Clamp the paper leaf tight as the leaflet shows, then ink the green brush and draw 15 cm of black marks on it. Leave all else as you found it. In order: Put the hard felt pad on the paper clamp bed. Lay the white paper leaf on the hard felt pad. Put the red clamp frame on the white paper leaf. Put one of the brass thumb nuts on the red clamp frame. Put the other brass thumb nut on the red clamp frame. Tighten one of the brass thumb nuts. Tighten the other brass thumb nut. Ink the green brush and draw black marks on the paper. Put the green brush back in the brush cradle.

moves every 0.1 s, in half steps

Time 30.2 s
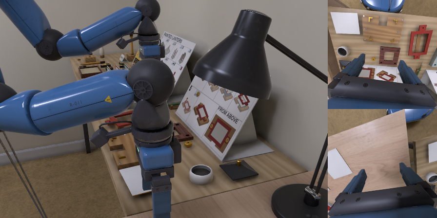C522 R491597369500600500476500597094e415555389 L484581498500600500477500597094e408547501

hold
L489498509506500499500
L471498522515498493500
L446500542524496490500
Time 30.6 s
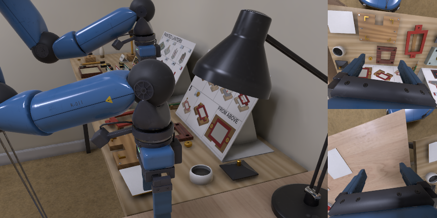C522 R491597369500600500476500597094e415555389 L480581502503600508476493597094e405549501

L420500562535494488500
L404498574538494486500
L397496578537494487500
L395496577531494489500
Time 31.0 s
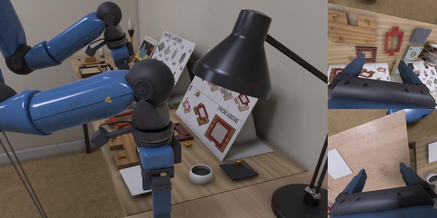C522 R491597369500600500476500597094e415555389 L459580518512593534470471591094e383557501

L395498577525496492500
L395498577522496494500
L394498576520496495500
L393498574520498495500
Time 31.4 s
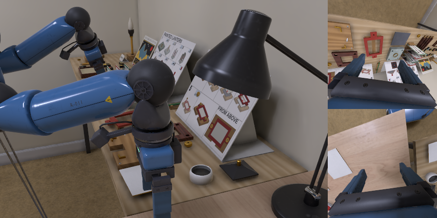C522 R491597369500600500476500597094e415555389 L436580534516586548466459585094e357560502

L393496574519498493500
L395496574521496492500
L402496570524496493500
L419496556522496494500
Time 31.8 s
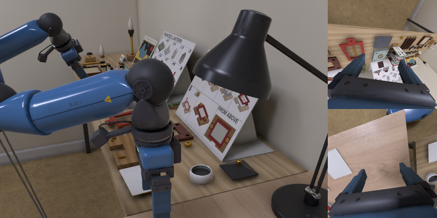C522 R491597369500600500476500597094e415555389 L414579550519577561461449577094e331555495

L444498538516496495500
L469498523510498497500
hold
hold
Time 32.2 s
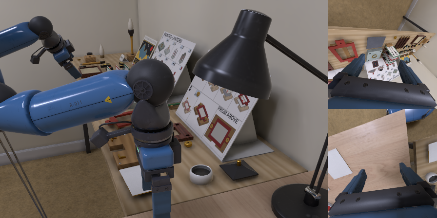C522 R491597369500600500476500597094e415555389 L408578554520573566459445573094e323551489

hold
hold
B500502500
B499506500
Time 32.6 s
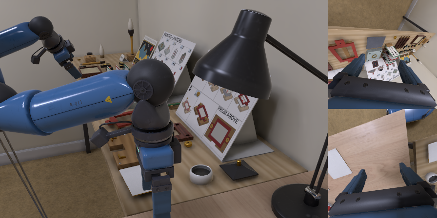C522 R491597370500600500476500597094e415555390 L408578554520573566459445573094e323552489

B498512500
B497518500
B496525500
B495530500
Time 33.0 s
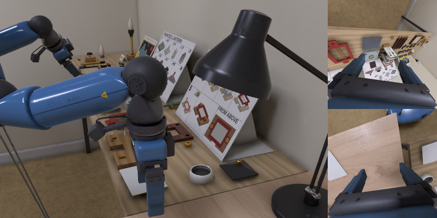C522 R487597378500600500476500597094e412555397 L405578562520573566459445573094e320552497

B495535500
B494539500
B493544500
B493547500
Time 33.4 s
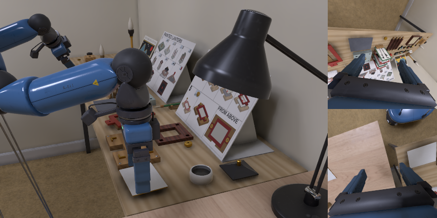C522 R480597395500600500476500597094e406555413 L398578579520573566459445573094e313552513

B493550500
B492552500
B491555499
R498498501 B491555499
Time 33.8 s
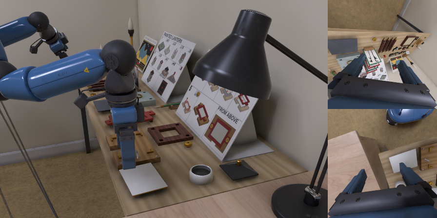C522 R471597417500600500477500597094e397555434 L389578601520573566460445573094e304552534

B492556500
B492555500
L500500500 B492554500
B492552500
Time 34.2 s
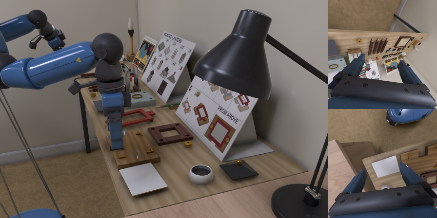C522 R462597439500600500476500597094e387555457 L380578624520573565460445573094e295552557

B492550500
B492547500
B493543500
B494538500
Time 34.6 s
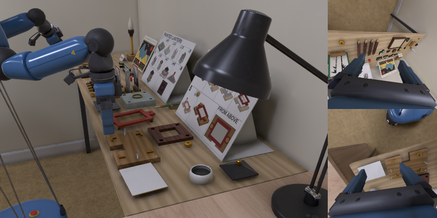C522 R454597458500600500477500597094e379555476 L371578643520573565459445573094e287551576

B495534500
B496529500
B497523500
B497517500
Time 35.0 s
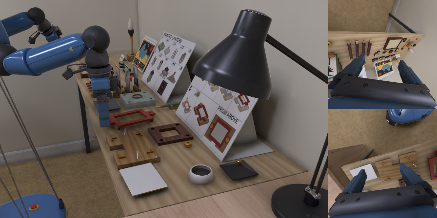C522 R449597470500600500477500597094e374555489 L367579654520573565460446573094e282551588

B498512500
B499506500
hold
hold
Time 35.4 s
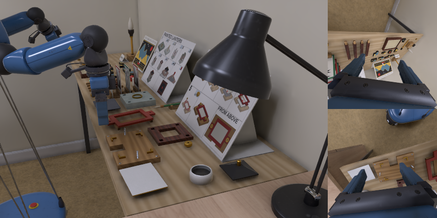C522 R448597471500600500477500597094e373555492 L366578656520573565460445573094e281551591

hold
hold
hold
R493500523503508498460
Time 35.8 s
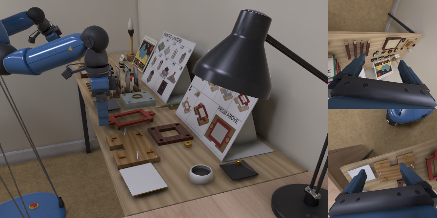C522 R449597472500600500477500597094e373555491 L366578656520573566460445573094e281551591

R486506546507516496460
R477512574510526494460
R472514601514534492500
R467516616518538491460
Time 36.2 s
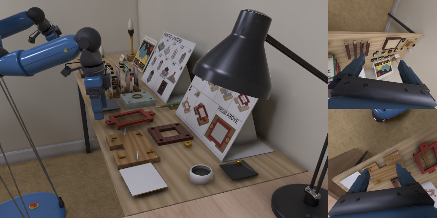C522 R443600490506599508499492600067e364558496 L366578656520573566460445573094e281552591

R464516619520542490460
R465516621520542490462
R465516621520542490500
R465516621520542490500
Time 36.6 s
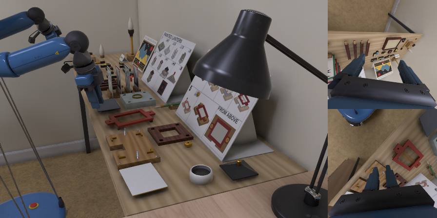C522 R436603517518597518529477593022e349560500 L366578656520573566460445573094e281552591

R467516620520542490500
R467516620519542489500
R467516620521542488500
R466514618522542489500
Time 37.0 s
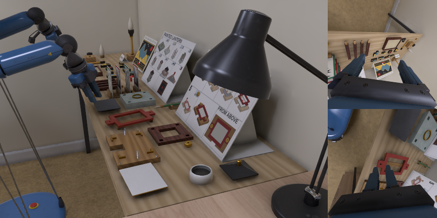C522 R428607543532592523554462575022e337560497 L366578656520573566460445573094e281552591

R466516618520542490500
R467516620520542490500
R468516617520542490500
R469516615519542489500
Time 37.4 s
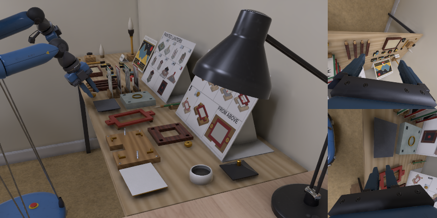C522 R421611568546586522571449549022e339560496 L366578656520573566460445573094e281552591

R471520611519538489500
R478536588516530492500
R488552558511520496500
R497554530
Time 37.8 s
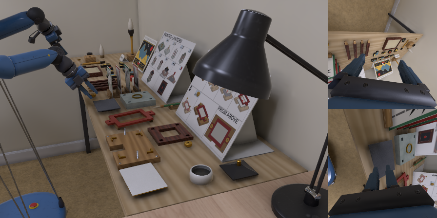C522 R417620585555581520576442528022e345560503 L366578656520573565460445573094e281552591

R502542511502502499500
R501522502
hold
hold
R500500500
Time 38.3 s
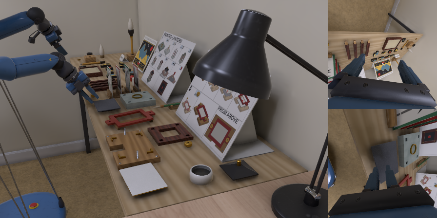C522 R417624585555581520576441528022e346560505 L366578656520573566460445573094e281551591

R500502500
R503514501
R504526500
R504530500
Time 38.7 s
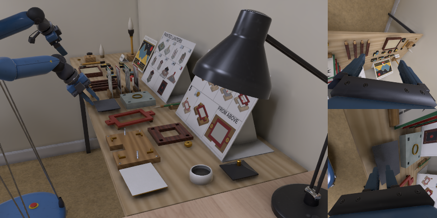C522 R418627585555581520576441528022e347560506 L366578656520573566460445573094e281551591

R505528501
R507520503
R508510502
R508506502
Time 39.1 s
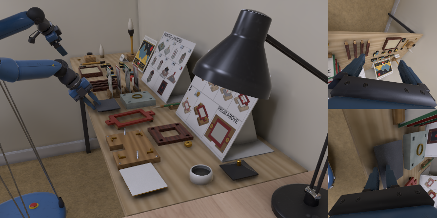C522 R419632586555581520576441528022e348560508 L366578656520573566460445573094e281551591

R508506502
hold
hold
R501500502
R501500502500500500490
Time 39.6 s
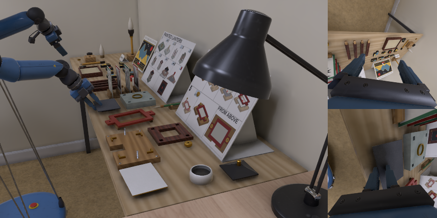C522 R420632586555581520576441528022e349560509 L366578656520573566460445573094e281551591

hold
hold
hold
hold
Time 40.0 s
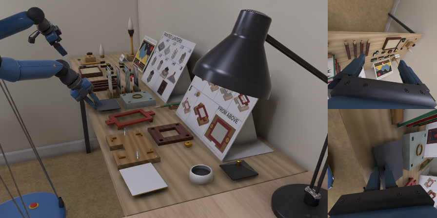C522 R420632586556581520576441528017e349560509 L366578656520573566459445573094e281551591

hold
R499500498499500498491
R499492498503500493500
R499486498504500488500
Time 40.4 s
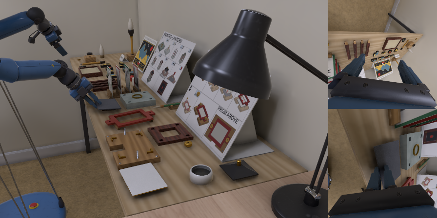C522 R420630586560577522572436527013e348560508 L366578656520573566460445573094e281551591

R500478500504500484500
R503474501508500481494
R511468503508500479495
R511472503507498480500
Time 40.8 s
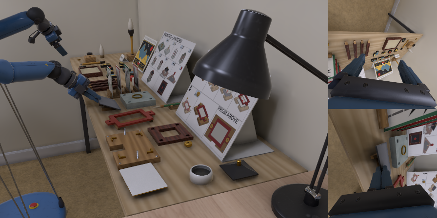C522 R422623587571566526562425523005e345560504 L366578656520573566460445573094e281552591

R509478504507500484500
R507486503504500491500
R503494501501500495500
hold
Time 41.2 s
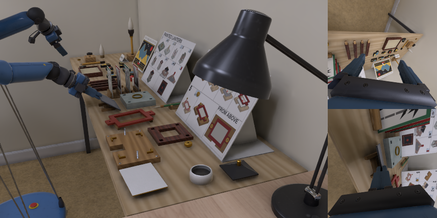C522 R423621587575560528556420521003e345560503 L366578656520573566460445573094e281552591

R499500498500500500500
hold
hold
R500480500
R499458498
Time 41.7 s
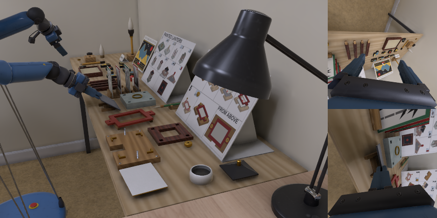C522 R423619587575560528556420521003e345560503 L366578656520573566460445573094e281552591

R498438497
R500426488499500503500
R509432464497502507500
R518448438493502511500
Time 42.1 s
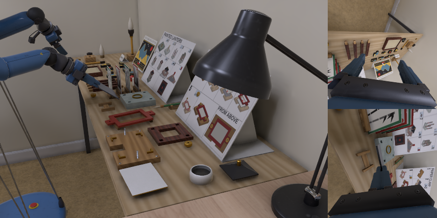C522 R423605583573562527559422522003e342560498 L366578656520573566460445573094e281551591

R529468413490502515500
R537484394490502518500
R539492386490502518500
R539494386492502514500
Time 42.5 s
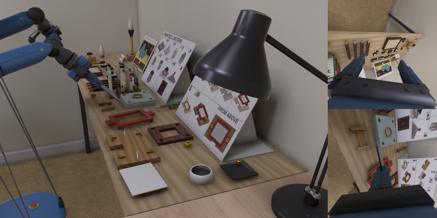C522 R431600562565573521568432526003e336560493 L366578656520573566460445573094e281551591

R540496387496502512500
R541498386499500510500
R541498386503500505500
R541500386504500500500
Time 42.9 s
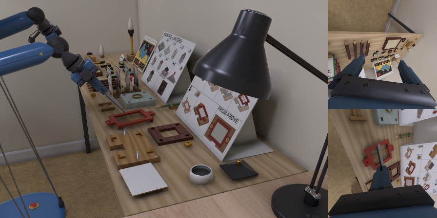C522 R439599537559578522573437527003e331559495 L366578656520573565460445573094e281551591

R544502387504500495500
R544504387505500492500
R544506387504502488500
R546508386504502484500
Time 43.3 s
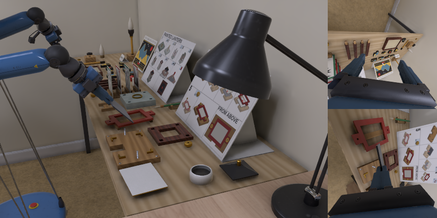C522 R449600512563573525569432524003e332560500 L366578656520573565460445573094e281551591

R546512391502502480500
R543518397502504480500
R534536421502504485500
R526552450501502490500
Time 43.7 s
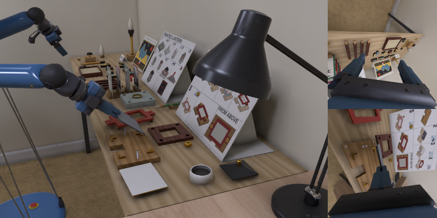C522 R458604491573563527560423521003e339560501 L366578656520573565460445573094e281551591

R514554477500502496500
R506544494
R501524502
hold
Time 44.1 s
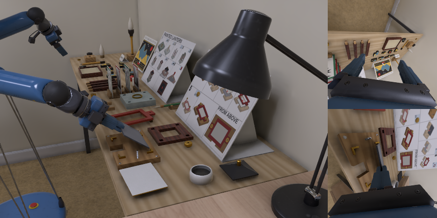C522 R460614488574562526558421521003e343560500 L366578656520573566460445573094e281551591

hold
hold
R503504501501500497500
R504508500502500496500
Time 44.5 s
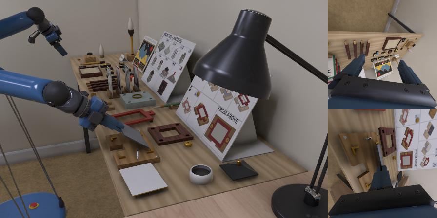C522 R460614488575561526558421520003e343560500 L366578656520573566460445573094e281551591

R503510501
R501510502
R501510502
R500510500
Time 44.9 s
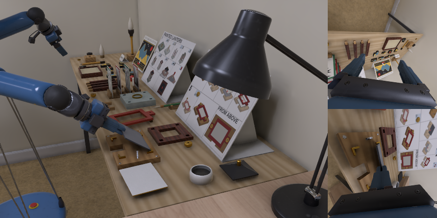C522 R460616488575560526557420520003e344560499 L366578656520573566460445573094e281551591

R497512499498500504500
R495516499496500509500
R492524498495500515500
R491532496493500520500
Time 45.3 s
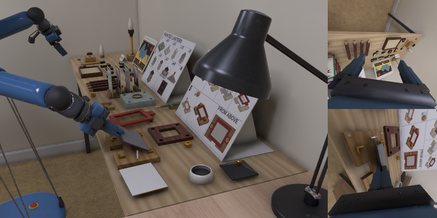C522 R459619488572565525561424522005e344560499 L366578656520573566459445573094e281551591

R493536497491500524490
R496538498491500524500
R500536500492500521500
R504532502494500517527
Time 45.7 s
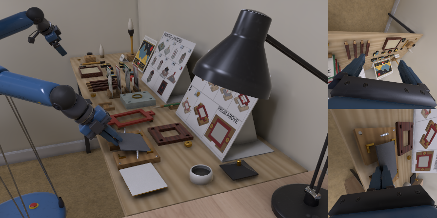C522 R456626487561576521572435525008e348560498 L366578656521573566459445573094e281551591

R508524502497500514500
R509516504497500511500
R508510502
hold
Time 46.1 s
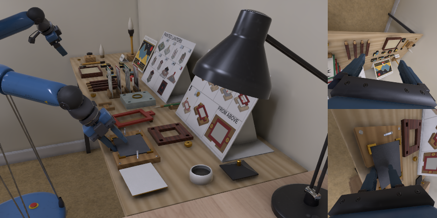C522 R458629487556581520576441527035e351560497 L367578656520573566460445573094e281552591

R497498499
hold
hold
hold
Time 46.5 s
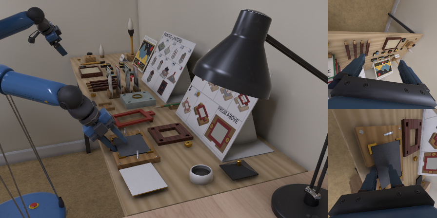C522 R457629487556581520576441527035e351560497 L366578656520573566459445573094e281552591

hold
hold
hold
R491484496
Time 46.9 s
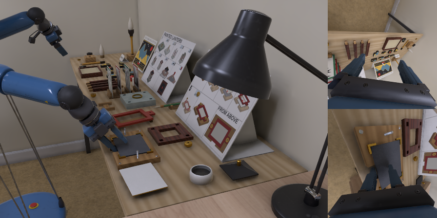C522 R458629487555581520576441527035e351560497 L367578656520573566460445573094e281551591

R483468494
R483452494
R487442494500500500485
R496444477
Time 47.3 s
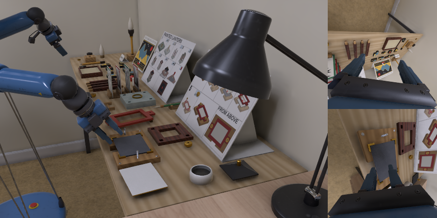C522 R454619486556581520576441527035e346560499 L366578656520573566460445573094e281551591

R505454455500498500500
R518474426
R528492399500498500500
R532500383500496500500
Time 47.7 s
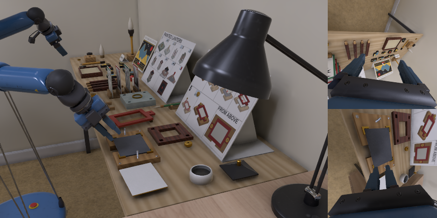C522 R457613471556580521576441528020e354560494 L366578656520573565460445573094e281551591

R532500378498496501500
R529500382498496501500
R528504392
R522524417500498500500
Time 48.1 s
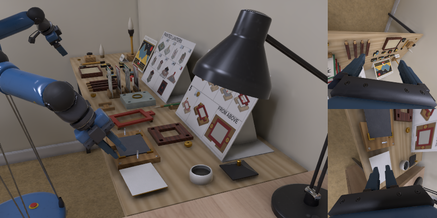C522 R464614445555581522575441530020e369554480 L366578656520573566460445573094e281551591

R517544448
R511550475498500501500
R506542494
R501524502
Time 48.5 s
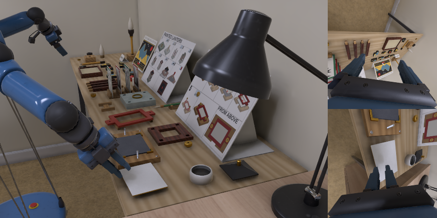C522 R467623437554581523575441531020e377549472 L366578656520573566460445573094e281551591

R499506503
hold
hold
R503514501
